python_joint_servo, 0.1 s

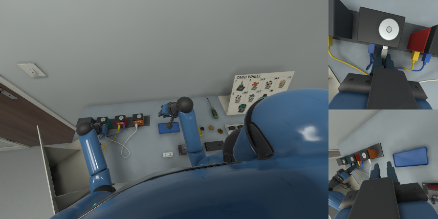R joints 1 -4 139 19 -107 33, 437 -150 976, 43 31 -85, -30 -84 -46, 23. L joints 5 6 104 6 -90 -19, 535 228 834, 33 -9 -94, -27 -96 -1, 14. Torso joints 667. Base. Head -22 56. Camera 93 -26 1581, 52 -20 -83, -37 -93 0
right.servo_j([0.010, -0.073, 2.426, 0.332, -1.867, 0.584])
right.gripper.move(0.023)
left.servo_j([0.081, 0.098, 1.807, 0.112, -1.577, -0.332])
left.gripper.move(0.014)
torso.move(0.667)
base.move(0.000, 0.000, 0.000)
head.move(-0.376, 0.985)

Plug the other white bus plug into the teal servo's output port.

right.servo_j([0.010, -0.070, 2.422, 0.332, -1.867, 0.584])
left.servo_j([0.075, 0.116, 1.781, 0.112, -1.567, -0.327])
left.gripper.move(0.000)
